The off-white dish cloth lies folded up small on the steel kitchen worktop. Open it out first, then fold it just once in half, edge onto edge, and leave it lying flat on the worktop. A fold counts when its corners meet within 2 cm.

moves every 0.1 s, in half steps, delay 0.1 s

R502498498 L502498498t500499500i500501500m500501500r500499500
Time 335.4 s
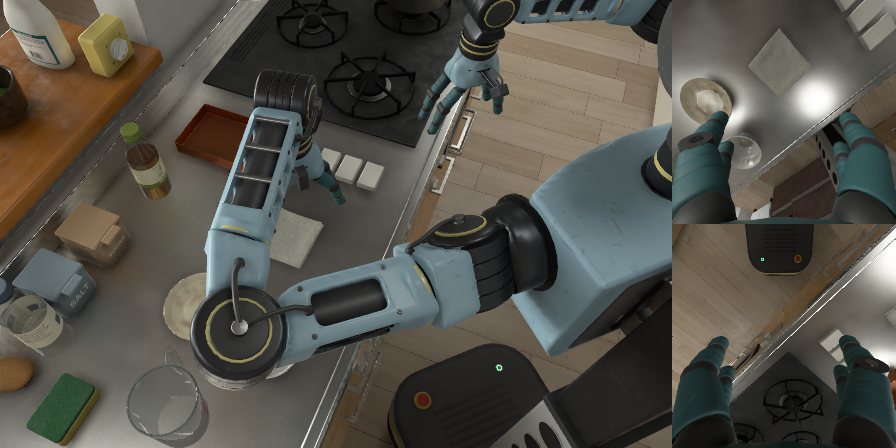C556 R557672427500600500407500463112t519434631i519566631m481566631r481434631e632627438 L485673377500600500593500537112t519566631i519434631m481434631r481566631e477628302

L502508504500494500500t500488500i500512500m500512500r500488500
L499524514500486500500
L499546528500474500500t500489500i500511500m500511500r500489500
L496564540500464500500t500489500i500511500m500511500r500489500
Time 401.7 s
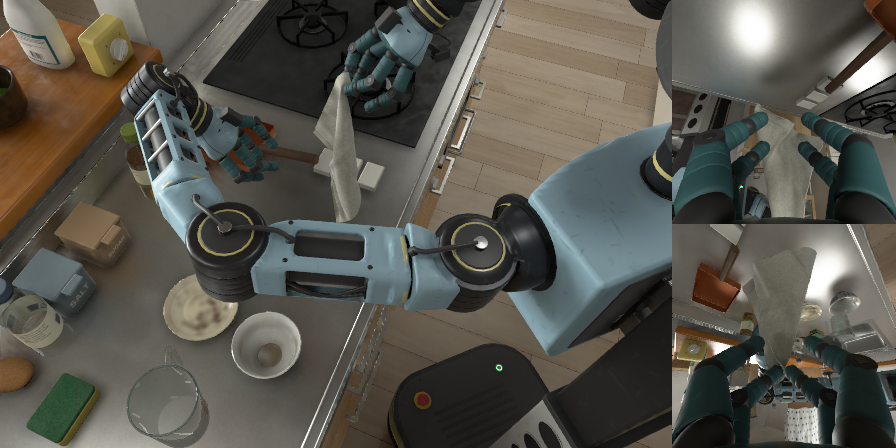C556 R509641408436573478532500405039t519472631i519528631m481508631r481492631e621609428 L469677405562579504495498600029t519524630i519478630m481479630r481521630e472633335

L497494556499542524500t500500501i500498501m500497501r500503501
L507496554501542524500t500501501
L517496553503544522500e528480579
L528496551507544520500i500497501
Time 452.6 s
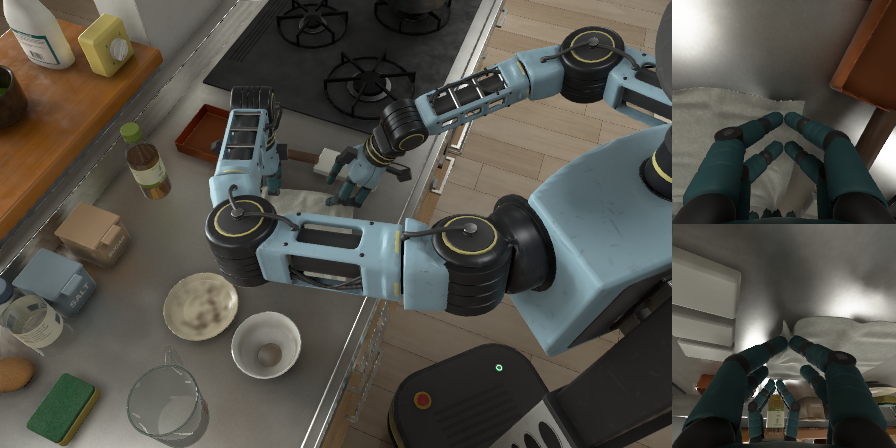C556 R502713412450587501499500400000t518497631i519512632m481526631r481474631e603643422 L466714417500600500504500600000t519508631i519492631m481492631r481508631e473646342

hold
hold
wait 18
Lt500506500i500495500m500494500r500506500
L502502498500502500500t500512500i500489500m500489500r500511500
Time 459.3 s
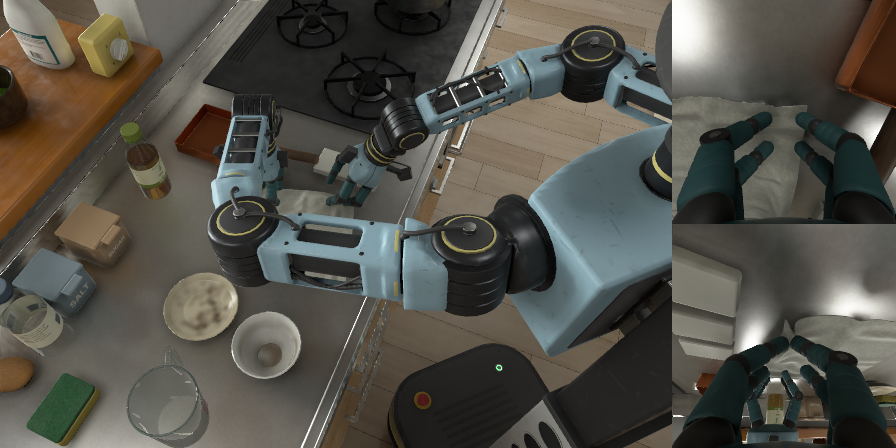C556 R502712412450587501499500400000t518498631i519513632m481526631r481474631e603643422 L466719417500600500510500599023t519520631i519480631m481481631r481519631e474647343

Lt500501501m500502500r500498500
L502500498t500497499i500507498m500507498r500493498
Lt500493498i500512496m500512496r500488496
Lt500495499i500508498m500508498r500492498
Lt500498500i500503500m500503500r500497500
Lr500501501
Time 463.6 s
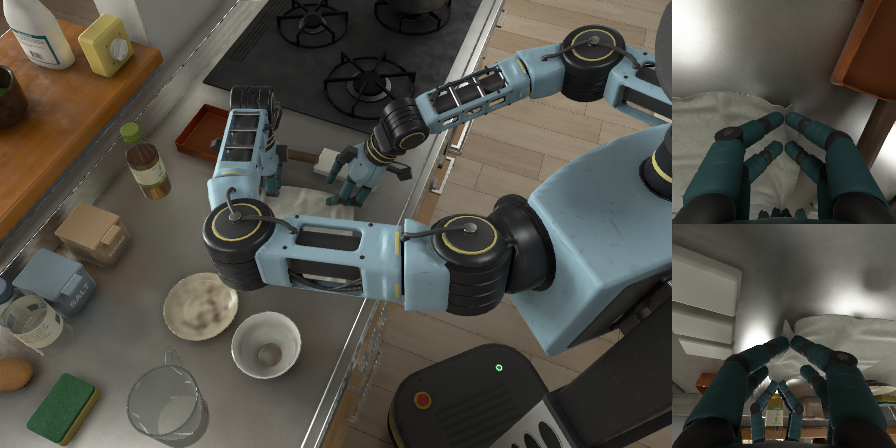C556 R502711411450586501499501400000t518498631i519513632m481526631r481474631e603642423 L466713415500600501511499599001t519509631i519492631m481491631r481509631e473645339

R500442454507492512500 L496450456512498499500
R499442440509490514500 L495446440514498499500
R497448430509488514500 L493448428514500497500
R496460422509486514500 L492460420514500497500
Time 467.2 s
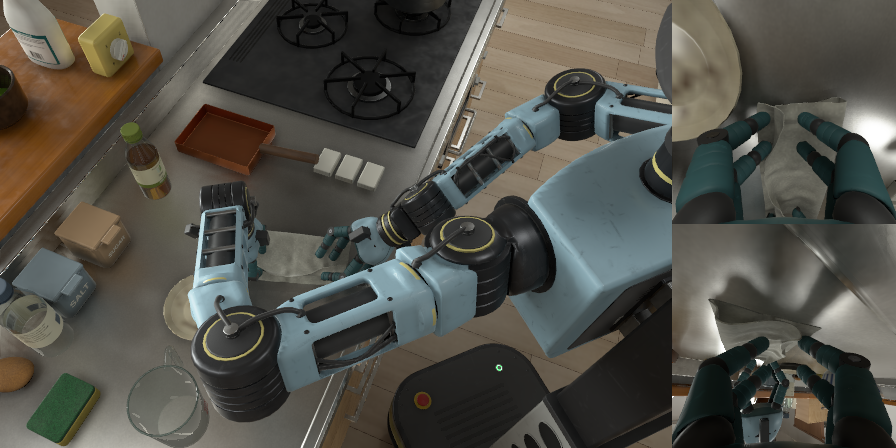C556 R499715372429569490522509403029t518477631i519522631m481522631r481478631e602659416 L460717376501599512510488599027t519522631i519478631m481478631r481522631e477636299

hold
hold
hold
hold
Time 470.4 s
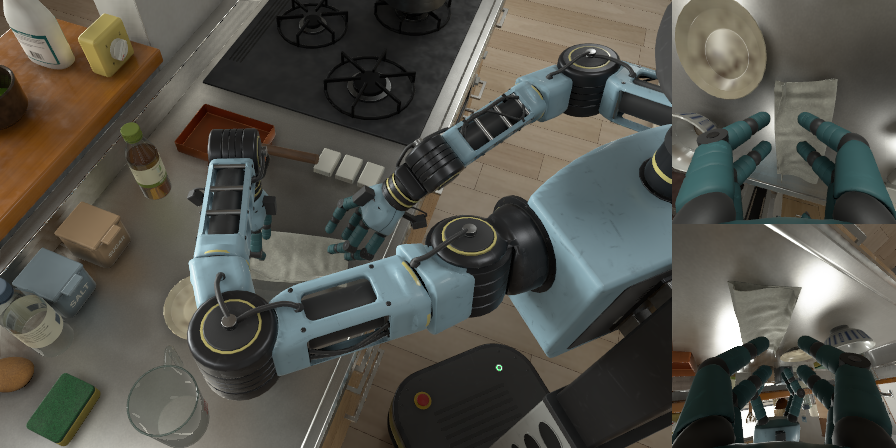C556 R503697374437576486509489401028t518477631i519522631m481522631r481478631e603650421 L464700374499600492511508599027t519522631i519478631m481478631r481522631e476636303

hold
R500506500502498502500t500504501i500495500m500495500r500505500 L502506504502500500500t500496500i500504500m500505500r500495500
R496514502504498504500 L498514510504500500500
R494524504508496508500t500504500i500495500m500495500r500505500 L495524518506498500500t500496500i500504500m500505500
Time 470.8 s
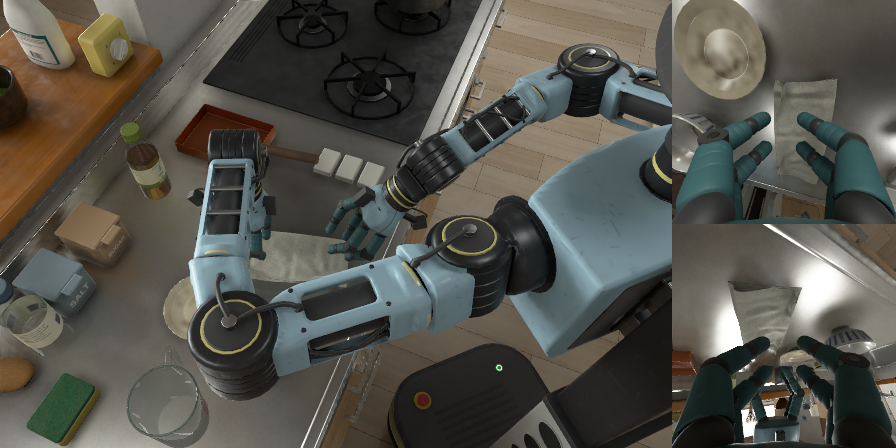C556 R503698374436576486509490401023t518480631i519519631m481519631r481481631e603651421 L464701375499600493511507599022t519519631i519480631m481481631r481519631e476637304

R492532506510496510500t500501500i500499500m500499500r500502500 L491532524508498498500t500496500i500504500m500504500r500496500
R492538508512494511500t500507497i500490496m500490496r500511496 L491538526508498498500t500495498i500508497m500509497r500491497
R492542506512494511500t500503500i500498500m500498500r500502500 L491542526510498498500t500498500i500503500m500502500r500498500
R492544506510496510500t500507498i500489496m500489496r500511496 L491544522t500493498i500511496m500512496r500489496
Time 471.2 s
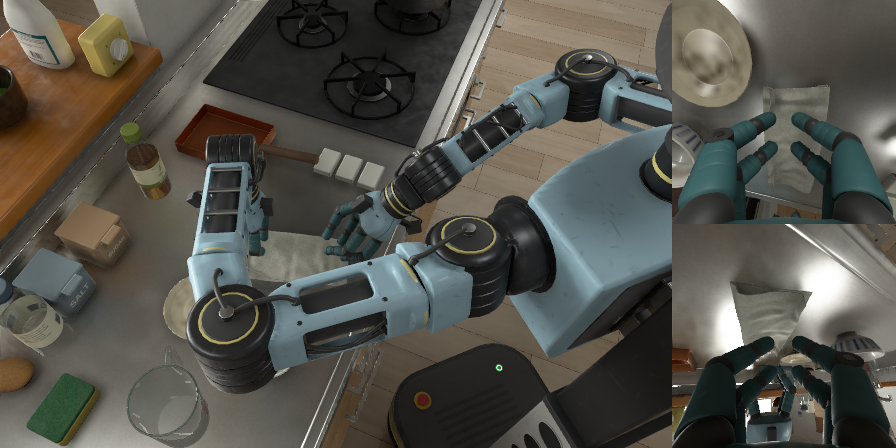C556 R501703375433573489512496401011t518485630i519513629m481513629r481488630e603653420 L463706379500600497510503599011t519514630i519486630m481488630r481513630e475638306

R494546504508496508500t500500502i500502502m500502502r500497502 L491546516508498500500t500502501i500498501m500498501r500502501
R496548500506498506500t500504499i500493498m500493498r500507498 L494546506t500496498i500507497m500508497r500492497
R496548494t500498501i500505502m500505502r500495502 L496546496t500503501i500495502m500494502r500505502
R497538482 L497538484i500496502
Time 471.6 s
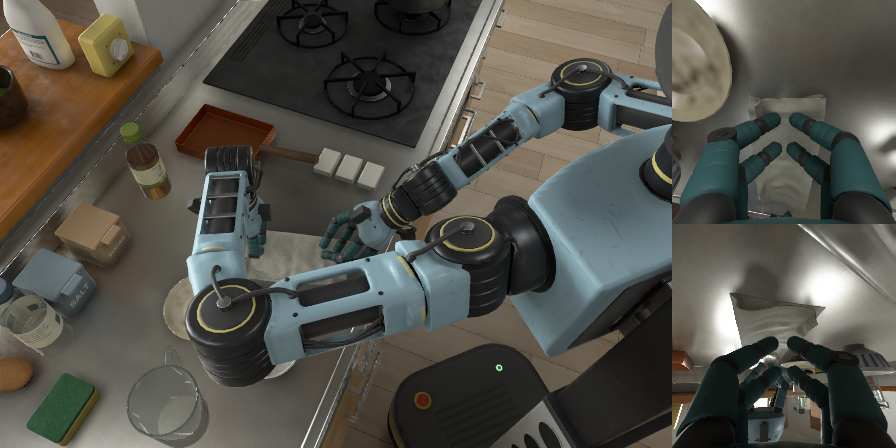C556 R499711375430571490514500401006t518488630i519510629m481510629r481491629e603657419 L461714381500600500509500600005t519512629i519490629m481492629r481509629e474639308

R499528470 L499528474t500503502
R500518466r500497501 L499516470
R501512470 L501512470
R503510480r500499500 L503508480
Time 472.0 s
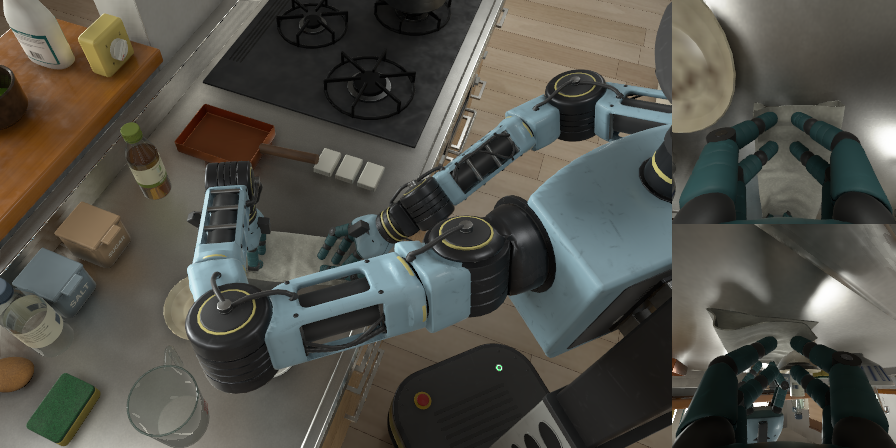C556 R499714372430571490514500401013t518486631i519515631m481515631r481486631e602660416 L460717378500600500509500600013t519515631i519485631m481486631r481514631e475638306

R503508486 L503508486m500499500
R502506494 L502506492
R502506496 L502506496
L502504498
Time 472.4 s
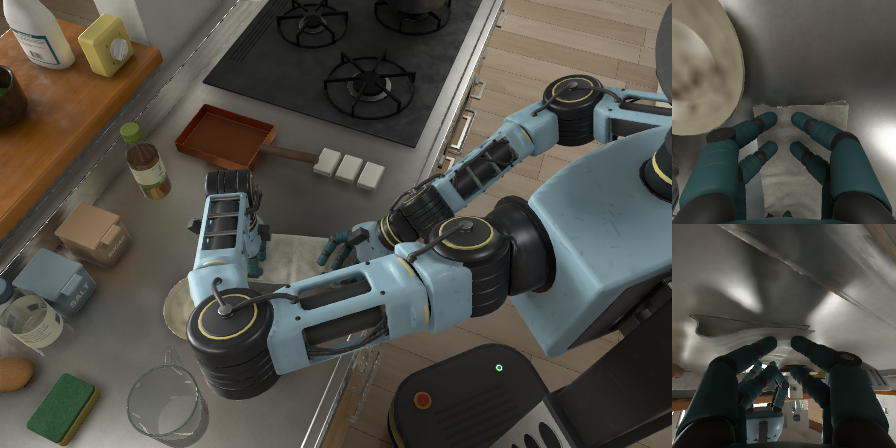C556 R499716370430571490514500401013t518485631i519515631m481515631r481485631e601661415 L461719375500600500509500600013t519515631i519485631m481485631r481515631e475638305

L502504498
R502502498
hold
hold
hold
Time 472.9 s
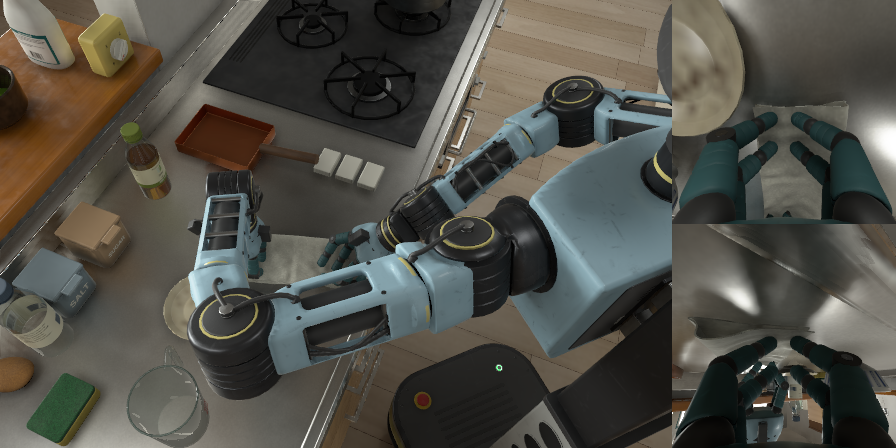C556 R499716369430571490514500401012t518485631i519514630m481515631r481485631e601661415 L461719375500600500509500600013t519515631i519486631m481485631r481515631e475638305

R502492500i500502501 L500494498
R502482500 L500484498i500499500
R504462502500502500500e498474510 L500464500t500501500i500498501
R508444506 L500444502i500499500
R517434513500504500500i500499500 L502432504498498500500
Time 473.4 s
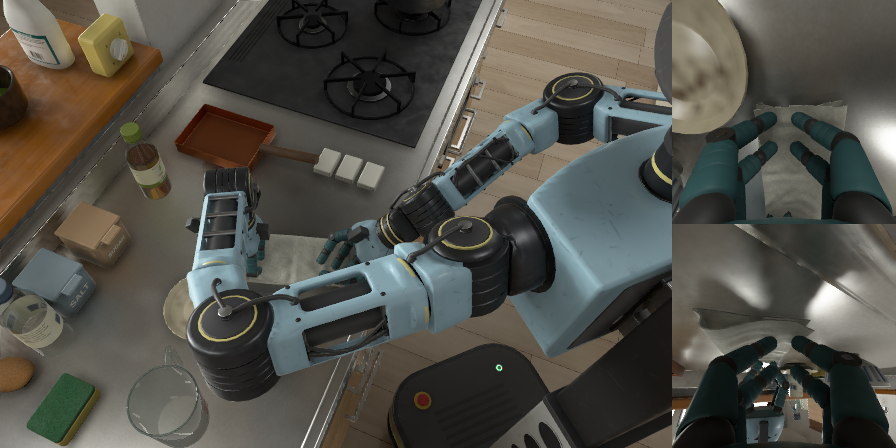C556 R499712370430571490513500401014t518485631i519516631m481515631r481485631e601658416 L460715375500600500509500600015t519515631i519485631m481485631r481515631e476637304

R523434521500504500500i500499500 L500430508
R525442525500504500500 L502438510t500499500
R523454525500504500500 L499450512500500500500
R515470517 L502466508
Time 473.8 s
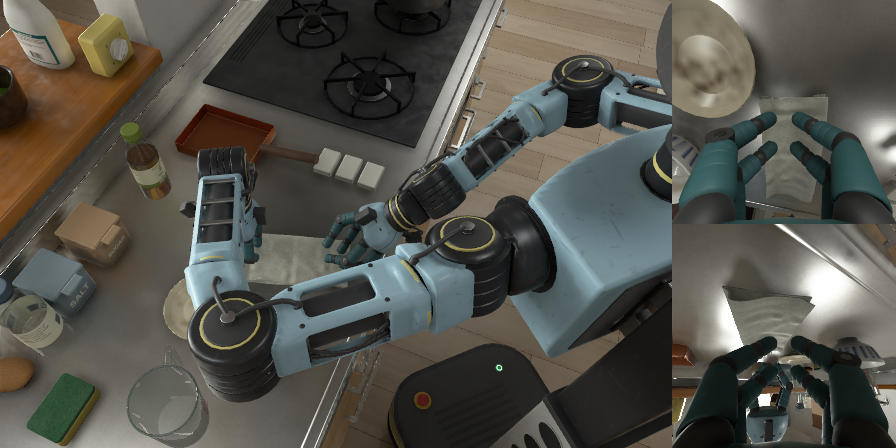C556 R502703373430571492511500401013t518485631i519515631m481515631r481485631e604654421 L460706377500600500508500600014t519515631i519485631m481485631r481515631e476636304

hold
hold
R504496500
hold
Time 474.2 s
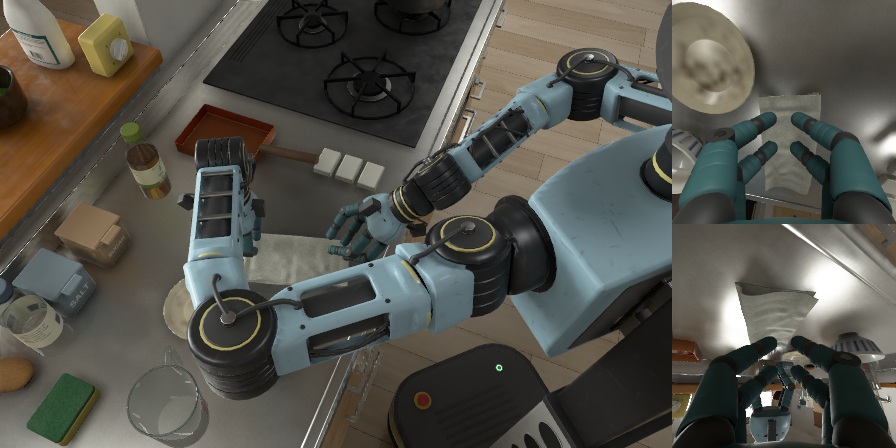C556 R503701375430571492511500401013t518485631i519515631m481515631r481485631e605653422 L460703377500600500509500600014t519515631i519485631m481485631r481515631e476636304

hold
R498510494500502500500 L506512494
R492524490502504500500 L508526490502500500500
R487544483504506500500 L513544485504498500500
R485554481504508500500 L515556483
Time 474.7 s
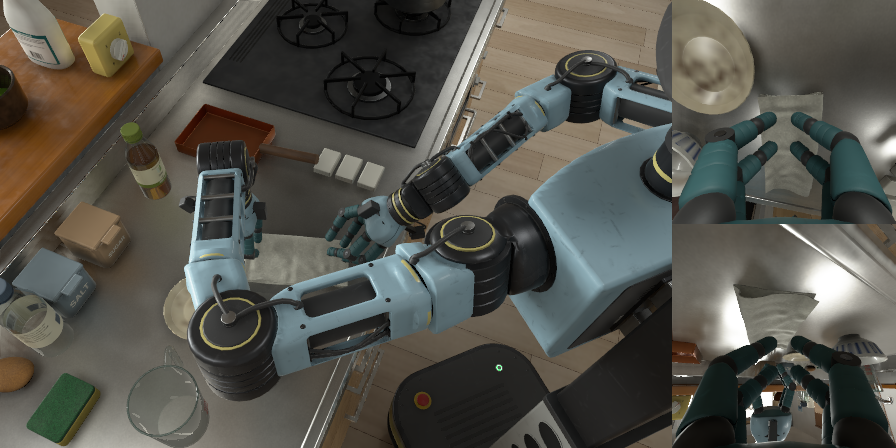C556 R502704374430571494509501400013t518485631i519515631m481515631r481485631e603654420 L461707377500600500508500600014t519515631i519485631m481485631r481515631e476636303

R489560483504508500500 L513560485504498500500
R495556488 L511556488504498500500
R498546492502504500500 L508546492
R502534494 L504534496
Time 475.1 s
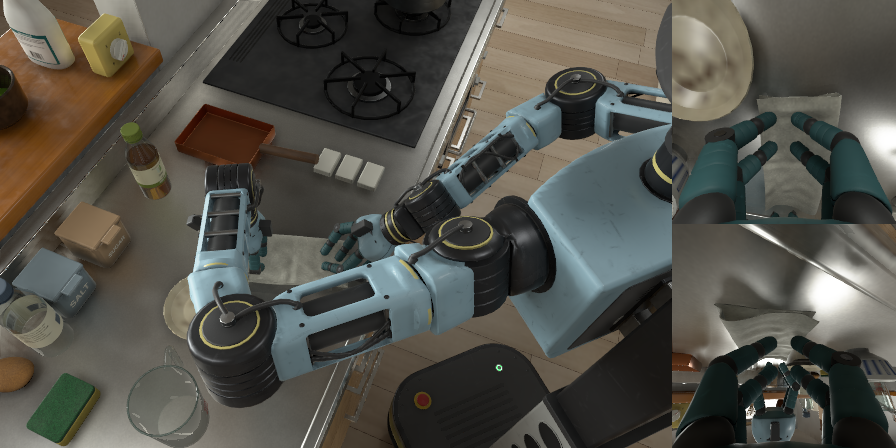C556 R500713372430571497506502400013t518485631i519515631m481515631r481485631e601659416 L462716375500600502507498600014t519515631i519485631m481485631r481515631e476636302

R502522498 L504524498
R504514498 L502516498
R502508500
hold
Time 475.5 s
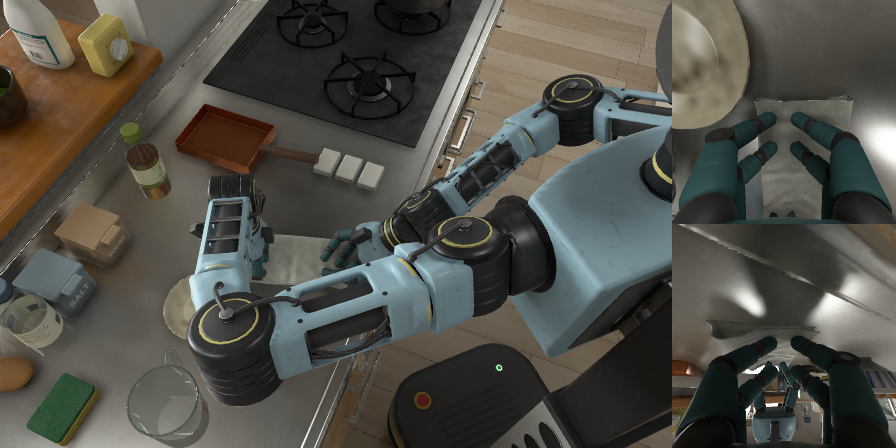C556 R500716371430571498505502400013t518485631i519515631m481515631r481485631e601661415 L462719375500600503507497600014t519515631i519485631m481485631r481515631e476637303

hold
hold
R502500502t500494500i500507499m500506500r500494500 L502500502t500507500i500494500m500493500r500507500
R502500504t500482500i500521499m500518500r500482500 L504500504t500518500i500479500m500479500r500519500
R502500508t500471500i500537498m500529500r500471500 L504500508t500529500i500463499m500462498r500529500
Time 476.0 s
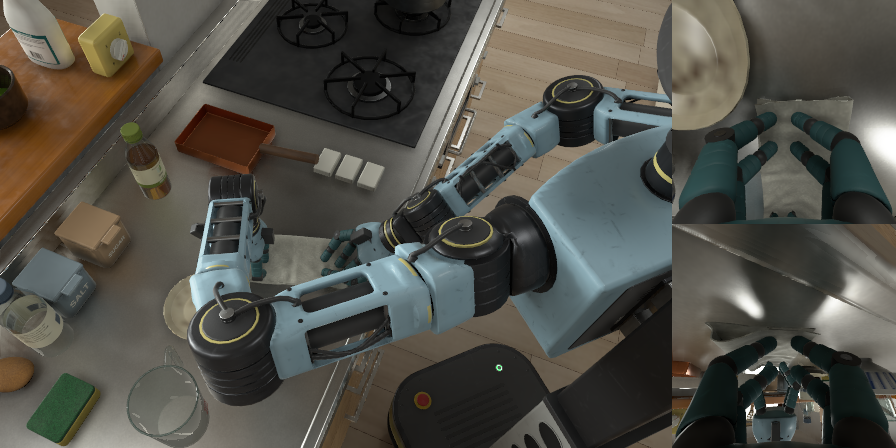C556 R500716372430571498505502400018t518482631i519517631m481517631r481483631e601661415 L462719375500600503507497600019t519518631i519483630m481483631r481518631e476637303

R502500508t500465500i500551494m500536500r500464500 L504500508t500535500i500449495m500449494r500536500
R502500508t500465500i500556489m500537500r500463500 L502500508t500535500i500444489m500444488r500536500
R502500508t500474498i500546485r500474499 L502500508t500524499i500454485m500458488r500533498
R502498508t500487499i500530486 L502498508i500484496m500492500r500523496
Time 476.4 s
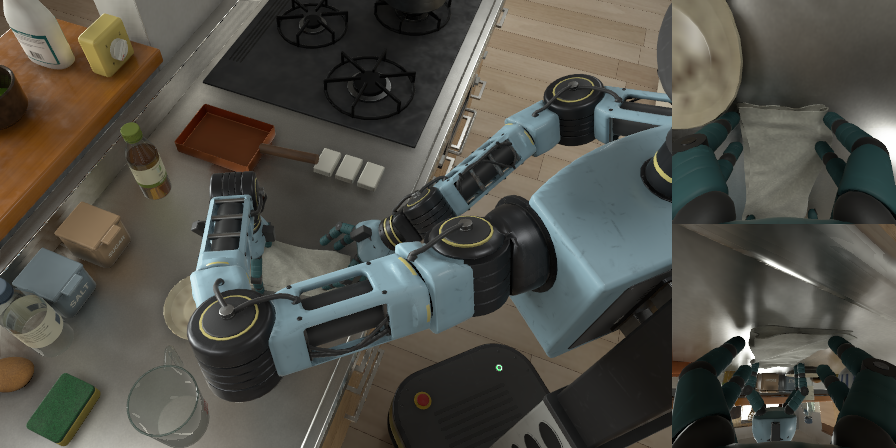C556 R500716373430571498505502400112t518440632i519572627m481557632r481443633e601661415 L462719376500600502507498600112t519560632i519428627m481428626r481556632e475638304

R504496508t500497499i500497503m500505499 L504498508t500503499i500508505m500511506r500507498
R504496506i500482511 L504496508i500517510m500516509r500499501
R502498506i500479513 L504498508i500514507r500496501
R502498506i500486507 L504498508r500497501
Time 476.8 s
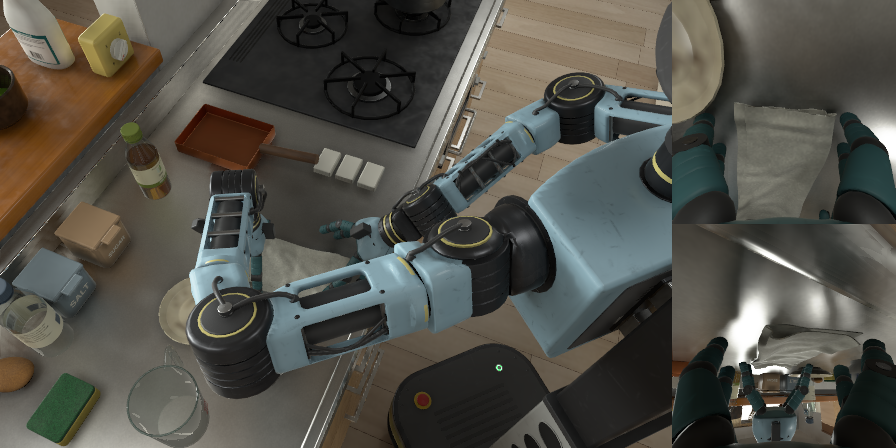C556 R500716374430571498505502400112t518434631i519577626m481566631r481434631e602660416 L462719377500600503507497600112t519566631i519428629m481430629r481568630e475638305

R502500508 L504498506i500504501
R502500508i500496501 L504498508
R502500510498500500500 L504498508498500500500
R502500510 L502500508
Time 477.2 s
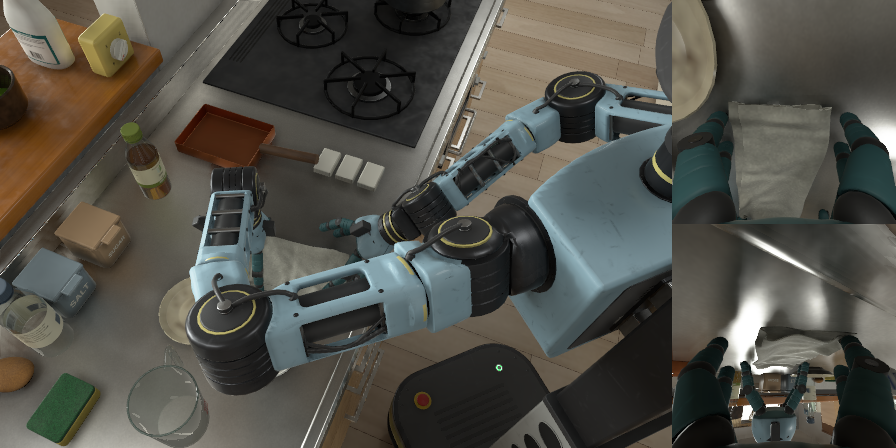C556 R500716376430571498505502400112t518434631i519567631m481566631r481434631e602660416 L462719379500600503507497600112t519566631i519434631m481433631r481566631e475638307

R502500510 L502500508496500500500
R502500508498500502500 L502500508
R504500508496500502500 L504500508496500502500
R504500508i500499501 L504500508
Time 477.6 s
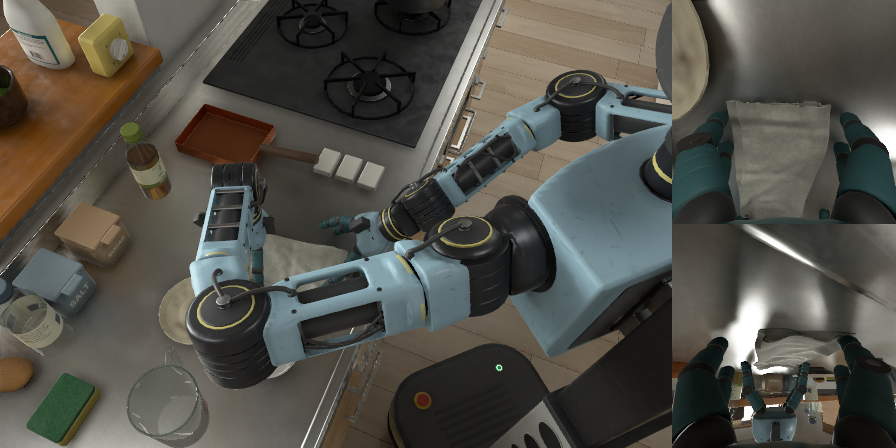C556 R500716377430571497505501400112t518434631i519566631m481566631r481434631e603660417 L462719380500600501507499600112t519566631i519434631m481434631r481566631e474639309

R504500508498500500500 L504498508
R502498508 L504498508
R502496508 L504496506
R502486506 L504486506
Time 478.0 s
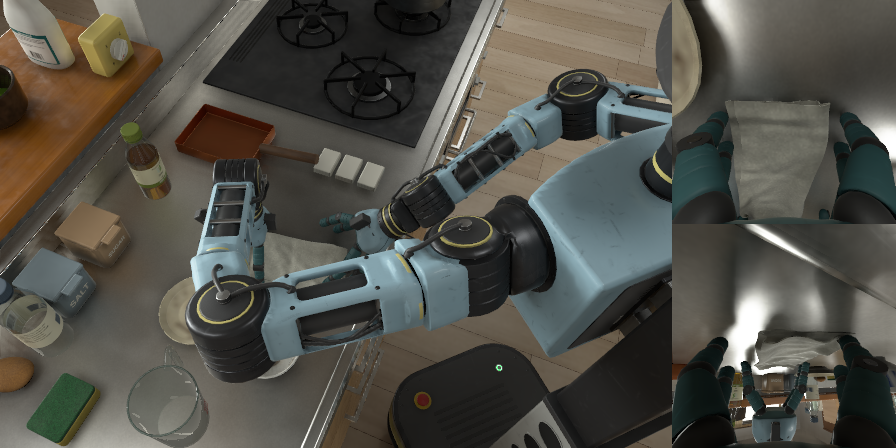C556 R500716379430571496505500400112t518434631i519566631m481566631r481434631e604660418 L462719382500600500507500600112t519566631i519434631m481434631r481566631e474640310

R504470508 L504470508
R507440514 L504440508
R509416520 L504418508
R509426516 L502428506
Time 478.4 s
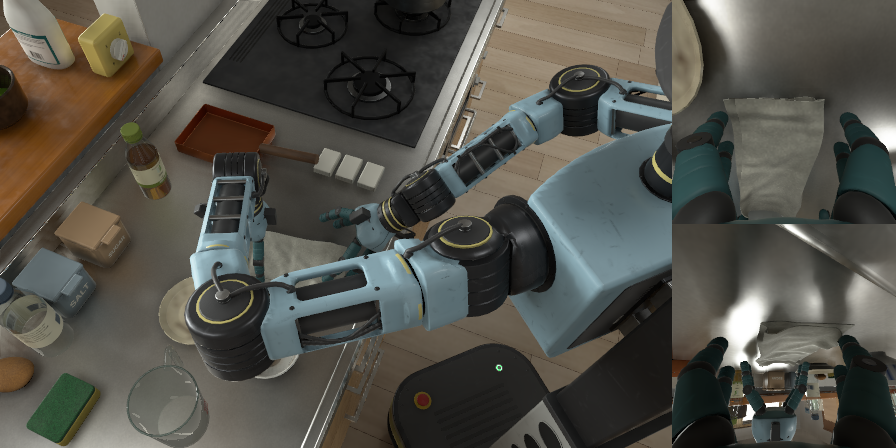C556 R500711381430571496505500400112t518434631i519566632m481566631r481434631e605656420 L463714383500600500507500600112t519566631i519434631m481434631r481566631e474639310

hold
L502480500
R502492500
hold
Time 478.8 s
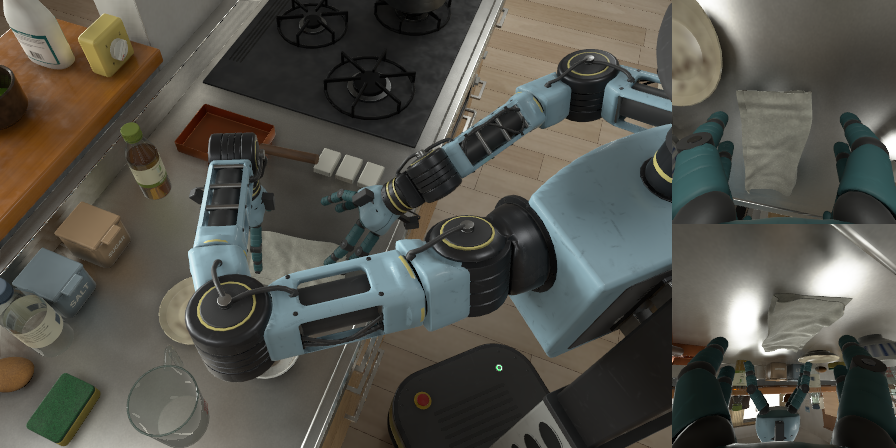C556 R501704382430571496505500400112t518434631i519566632m481566631r481434631e605653422 L463707384500600500507500600112t519566631i519434631m481434631r481566631e474638309

hold
Rt500506501i500502498m500501499r500501499
Rt500514502i500497500m500495501r500506501
Rt500527505i500485504m500485504r500515504
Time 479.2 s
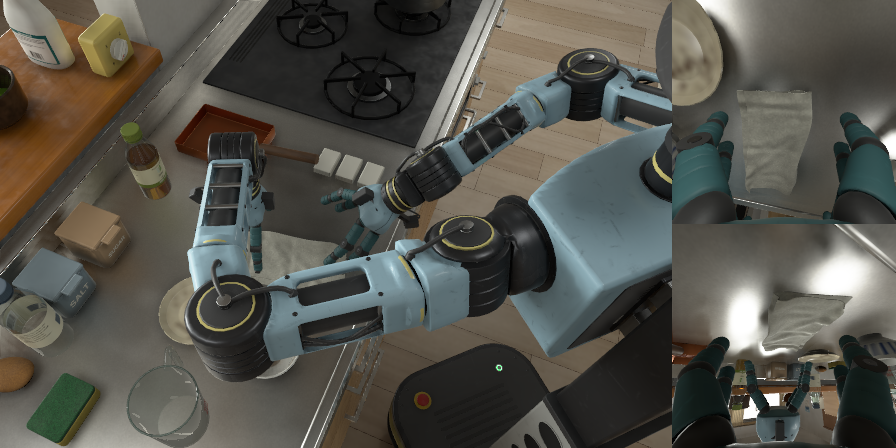C556 R501704382430571496505500400109t518440632i519566631m481565631r481436631e605653422 L463707384500600500507500600112t519566631i519434631m481434631r481566631e474638309

Rt500527503m500485504r500515504
Rt500527500i500485503m500485503r500515503
Rt500525497i500484502m500484502r500516502
Rt500519497i500484502m500484502r500516502
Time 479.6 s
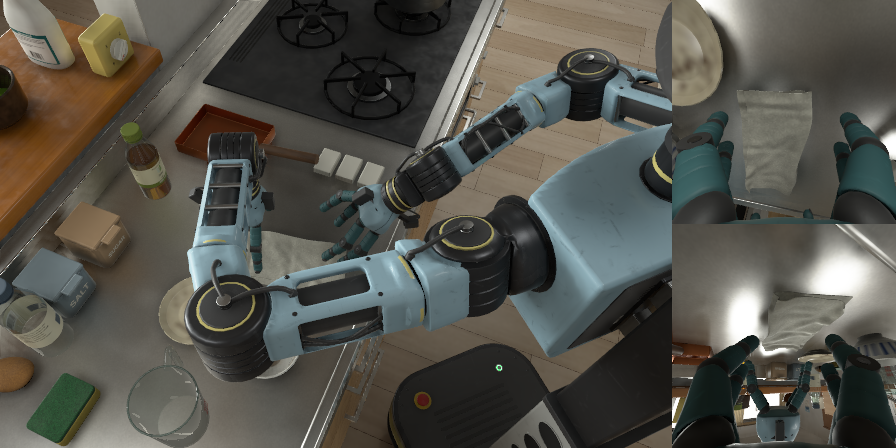C556 R501704382430571496505500400058t518474634i519548635m481548635r481453635e605653422 L463707384500600500507500600112t519566631i519434631m481434631r481566631e474638309

Ri500484501m500484501r500515501
Ri500484500m500484500r500515500
Rt500501499i500486499m500486499r500514499
Ri500489498m500489498r500511498
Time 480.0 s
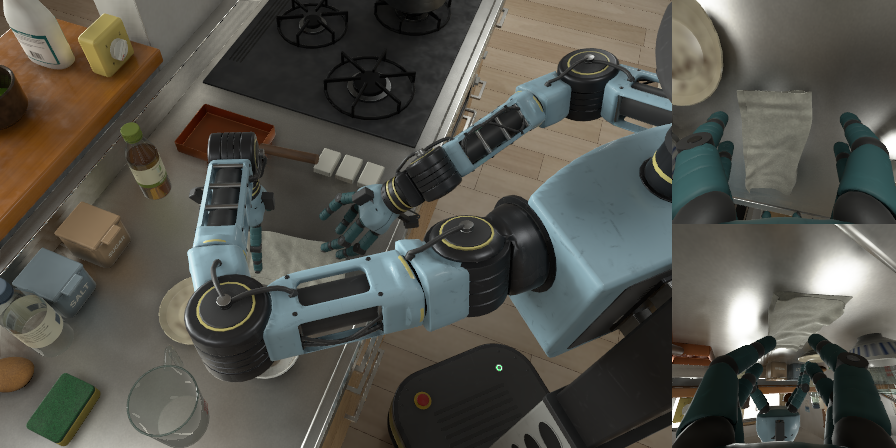C556 R501704382430571496505500400029t518485632i519530636m481529636r481471636e605653422 L463707384500600500507500600112t519566631i519434631m481434631r481566631e474638309

Ri500492498m500492498r500508498
Ri500493498m500494498r500507498
Ri500494498m500494498r500506498
R502500496i500494498m500495498r500505498 L502494498
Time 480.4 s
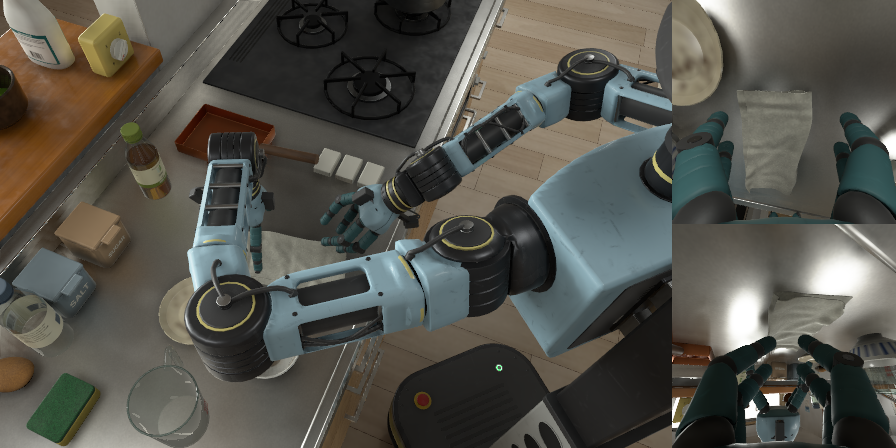C556 R501704382430571496505500400020t518485631i519521634m481521634r481480634e605653422 L463707384500600500507500600112t519566631i519434631m481434631r481566631e474638309

R500502490500498500500i500495498m500495498r500504498 L500480496
R497506480500494502500i500496498m500496498r500503498 L500458490
R495512470500488502500 L497428480
R494518464500484504500 L495404470502500500500
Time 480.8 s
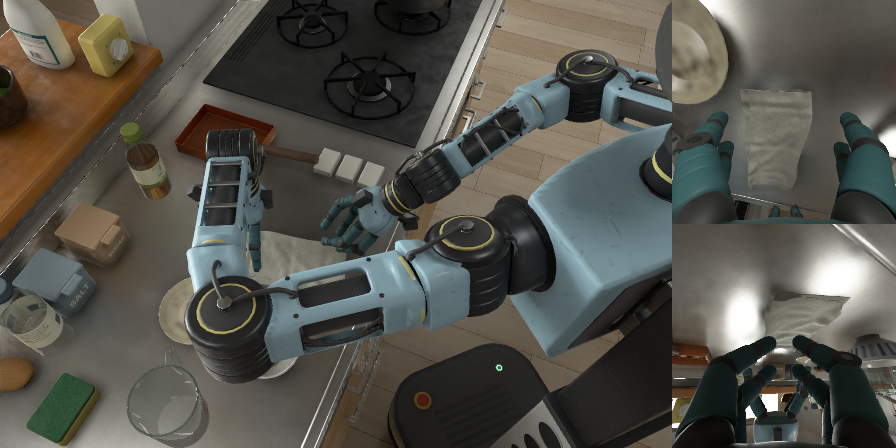C556 R500705380429571494508500400015t518485631i519516632m481516632r481484631e604654421 L462702383500600500507500600112t519566631i519434631m481434631r481566631e474637307

R494528464500482504500 L490394455
R494534466500482504500 L485392443
R494540468500482504500 L477396433
R495540470500484504500 L474400425
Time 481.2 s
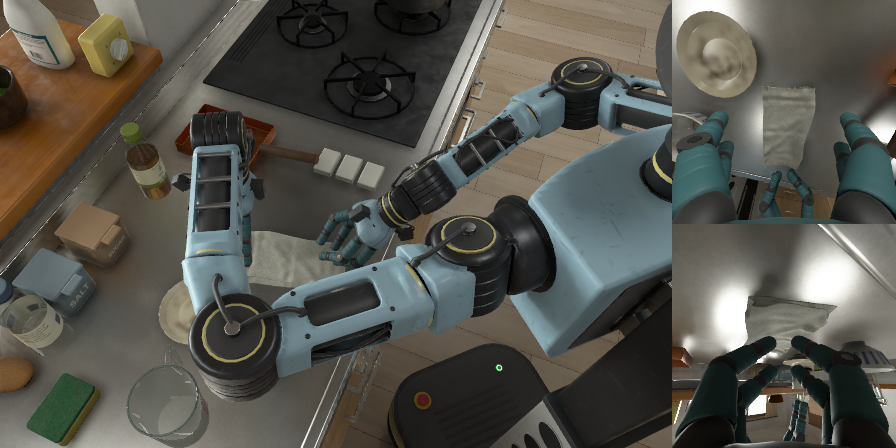C556 R498709375429569488517500401014t518485631i519515631m481515631r481485631e603656419 L460686375499600501507499600112t519566631i519434631m481434631r481566631e477634300

R498534466500488504500 L472406423
R500524462 L474412423
R502516464 L477424433
R501510470 L483440445e513500479
